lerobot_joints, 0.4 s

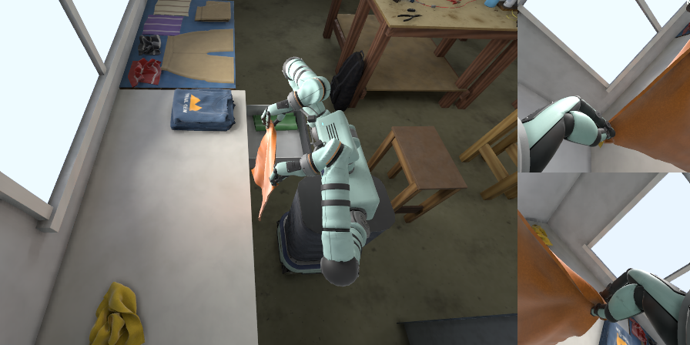R joints 150 67 -62 113 146 -134 128, 400 -103 1237, 24 0 -97, 97 1 24, 1, tips 13 30 105, 18 42 105, 5 46 107. L joints 149 72 -61 114 147 -135 127, 398 126 1238, 25 0 -97, -97 0 -25, 0, tips 10 -39 103, 17 -34 102, 2 -41 107. Torso joints 132. Base. Camera 523 527 1932, -9 -53 -85, -100 7 6
{"right_j1.pos": 149.6, "right_j2.pos": 67.5, "right_j3.pos": -62.1, "right_j4.pos": 112.7, "right_j5.pos": 146.0, "right_j6.pos": -134.0, "right_j7.pos": 128.1, "right_grip.pos": 1, "right_thumb_x.pos": 13.1, "right_thumb_y.pos": 29.9, "right_thumb_z.pos": 105.4, "right_index_x.pos": 17.7, "right_index_y.pos": 41.9, "right_index_z.pos": 105.4, "right_middle_x.pos": 4.6, "right_middle_y.pos": 45.5, "right_middle_z.pos": 106.6, "left_j1.pos": 148.9, "left_j2.pos": 71.6, "left_j3.pos": -61.1, "left_j4.pos": 114.3, "left_j5.pos": 147.1, "left_j6.pos": -134.6, "left_j7.pos": 126.5, "left_grip.pos": 0, "left_thumb_x.pos": 10.2, "left_thumb_y.pos": -38.9, "left_thumb_z.pos": 103.2, "left_index_x.pos": 17.2, "left_index_y.pos": -34.4, "left_index_z.pos": 102.3, "left_middle_x.pos": 2.3, "left_middle_y.pos": -41.3, "left_middle_z.pos": 106.8, "t1.pos": 131.6, "forward.pos": 0.0, "left.pos": 0.0, "turn_left.pos": 0.0}

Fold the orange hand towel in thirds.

{"right_j1.pos": 143.7, "right_j2.pos": 69.7, "right_j3.pos": -62.1, "right_j4.pos": 123.3, "right_j5.pos": 142.4, "right_j6.pos": -128.1, "right_j7.pos": 131.6, "right_grip.pos": 0, "right_thumb_x.pos": 17.7, "right_thumb_y.pos": 68.8, "right_thumb_z.pos": 83.7, "right_index_x.pos": 15.0, "right_index_y.pos": 17.4, "right_index_z.pos": 91.6, "right_middle_x.pos": 4.1, "right_middle_y.pos": 30.2, "right_middle_z.pos": 97.9, "left_j1.pos": 142.7, "left_j2.pos": 74.1, "left_j3.pos": -61.2, "left_j4.pos": 124.8, "left_j5.pos": 143.0, "left_j6.pos": -127.9, "left_j7.pos": 129.1, "left_grip.pos": 1, "left_thumb_x.pos": 17.6, "left_thumb_y.pos": -70.0, "left_thumb_z.pos": 83.7, "left_index_x.pos": 13.5, "left_index_y.pos": -16.4, "left_index_z.pos": 90.2, "left_middle_x.pos": 5.2, "left_middle_y.pos": -25.8, "left_middle_z.pos": 97.3, "t1.pos": 131.5, "forward.pos": 0.1, "left.pos": 0.0, "turn_left.pos": 0.0}
